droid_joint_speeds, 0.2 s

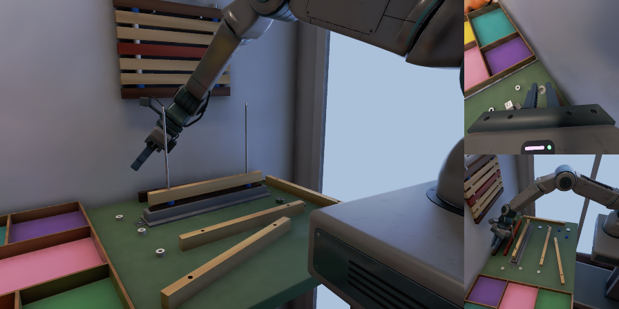R joints -17 60 0 71 61 37 81, 722 324 119, 23 62 -75, 94 -35 0, 16. Torso joints 580. Base. Camera -103 461 315, 87 -45 -21, -46 -89 -1

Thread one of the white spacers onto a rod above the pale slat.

[0.09, -0.40, -0.08, 0.18, -0.20, 0.34, 0.04, 0.90, 0.000, 0.000, 0.000, 0.00]
